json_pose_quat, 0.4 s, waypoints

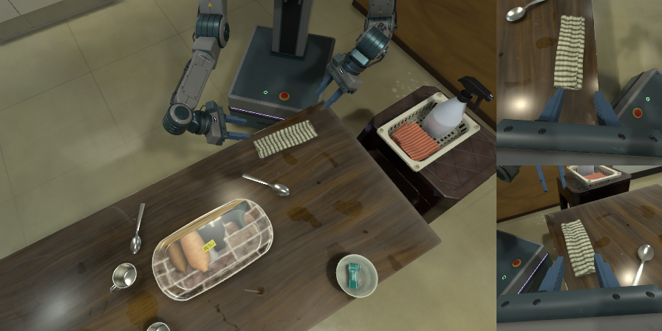R 624 -9 616, -38 77 -51, 90 44 0, 45. L 448 207 623, 32 -42 -85, -79 -62 0, 46. Camera 1104 171 1418, -41 -15 -90, -28 96 -3
{"right": {"position": [0.624, -0.009, 0.616], "rotation": [0.421, -0.458, -0.737, -0.263], "gripper": 0.045}, "left": {"position": [0.448, 0.207, 0.623], "rotation": [0.121, 0.865, -0.421, 0.247], "gripper": 0.046}}

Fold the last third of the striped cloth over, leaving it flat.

{"done": true}
